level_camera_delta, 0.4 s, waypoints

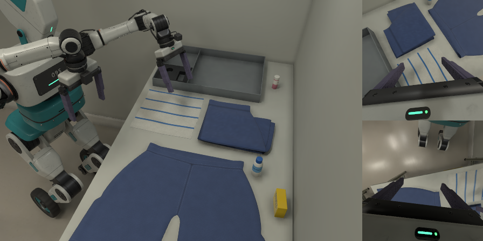R -329 754 865, 0 100 0, 57 0 82, 128. L 1 837 1118, 32 88 -34, -60 -9 -80, 128. Base. Camera 1009, 0 69 73, 100 -1 0

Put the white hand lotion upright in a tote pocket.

R500500500 L506476490506480490500
